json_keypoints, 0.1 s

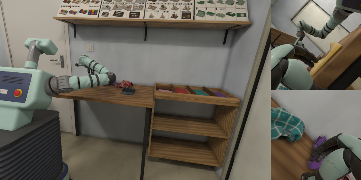R 573 -209 937, 25 0 -97, 97 0 25, 33, tips 13 16 105, 18 62 105, 3 62 105. L 478 205 796, -8 -70 -70, 8 70 -71, 61, tips 12 -3 105, 18 -76 105, 3 -76 105. Base. Camera -596 -799 1158, 95 13 -27, 15 -99 6
{"right": {"points": [543.2, -209.0, 1053.1, 547.5, -208.7, 930.3, 599.1, -208.5, 943.6], "thumb": [12.6, 16.3, 104.8], "index": [17.7, 62.1, 105.5], "middle": [3.3, 62.3, 105.5]}, "left": {"points": [487.5, 289.3, 880.7, 480.8, 233.0, 767.5, 474.6, 176.5, 824.6], "thumb": [12.3, -2.8, 104.7], "index": [18.0, -76.1, 105.1], "middle": [3.4, -75.9, 105.4]}, "base": [0.0, 0.0, 0.000]}

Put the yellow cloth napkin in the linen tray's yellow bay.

{"right": {"points": [543.1, -209.0, 1053.1, 547.6, -208.7, 930.3, 598.9, -208.5, 943.6], "thumb": [12.8, 16.1, 104.9], "index": [17.7, 61.8, 105.4], "middle": [3.4, 62.0, 105.4]}, "left": {"points": [487.4, 289.2, 877.3, 480.9, 233.1, 764.0, 474.7, 176.3, 821.4], "index": [17.9, -75.8, 105.0], "middle": [3.5, -75.3, 105.5]}, "base": [-0.1, -0.1, 0.000]}
